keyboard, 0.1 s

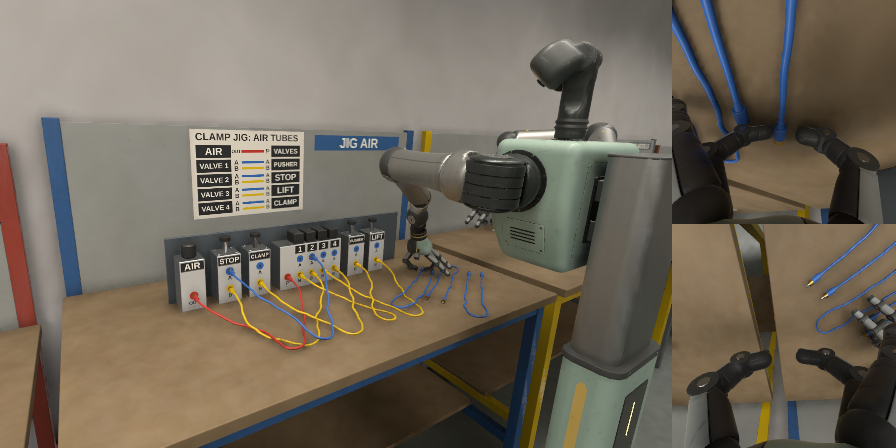R 599 341 1447, -5 100 8, -83 1 -55, 24, tips 0 -22 129, 23 103 128, 0 20 130, -23 103 129. L 346 524 1396, 19 96 20, -92 10 39, 23, tips 0 21 129, 23 -102 129, 0 -19 130, -23 -103 129. Base. Camera 527, 1 25 97, 100 -4 0

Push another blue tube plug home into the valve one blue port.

R> x1 L> x8
